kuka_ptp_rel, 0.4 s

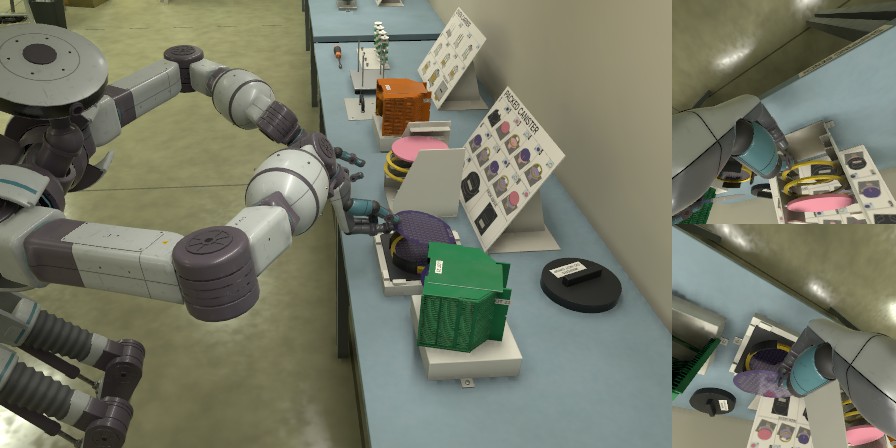R joints 135 33 -97 107 62 -71 -92, 847 -32 138, 96 -2 -27, -27 20 -94, 0, tips 22 50 152, 25 65 154, 9 55 79. L joints 127 65 -95 122 50 -58 -105, 801 271 110, 99 -2 -12, 12 19 98, 3, tips 21 -41 153, 24 -75 155, 9 -54 93. Torso joints 309. Base. Camera 625 -1220 933, 7 83 -55, 100 -8 0

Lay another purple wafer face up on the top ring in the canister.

R: PTP_REL {A1 -3.57, A2 -1.09, A3 -1.46, A4 -0.22, A5 -5.66, A6 2.37, A7 2.50}
R: SET_thumb({thumb_x 0.0, thumb_y -2.2, thumb_z 1.5})
R: SET_index({index_x -0.5, index_y 2.6, index_z 2.5})
L: PTP_REL {A1 -0.26, A2 -4.08, A3 -0.10, A4 -7.59, A5 1.74, A6 2.49, A7 -3.00}
L: GRIP(2.6)
SET_torso({t1 3.1})
